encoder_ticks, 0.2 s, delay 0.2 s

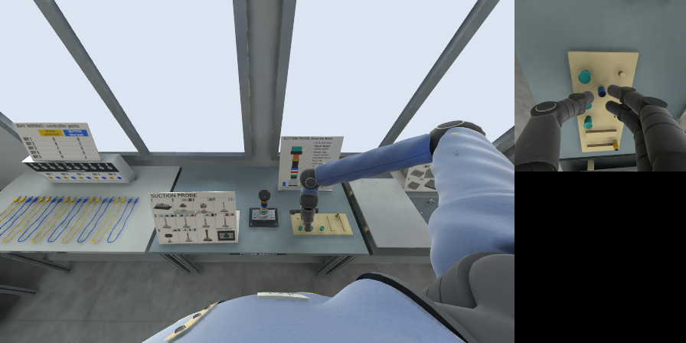R joints 76 51 -120 119 -66 -33 169, 511 -349 57, 5 -18 -98, 98 -20 8, 21, tips 0 -22 176, 15 21 178, -15 21 178. Torso joints 934. Base. Head -9 48. Camera 135 -20 948, 66 -10 -75, -16 -99 0
2915,2623,680,3397,1295,1667,3972,21,0,-22,176,15,21,178,-15,21,178,934,0,0,2048,1946,2595

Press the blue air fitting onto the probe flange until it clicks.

2882,2624,699,3378,1306,1651,3949,6,0,-15,176,15,12,178,-15,12,178,934,0,0,2048,1946,2595
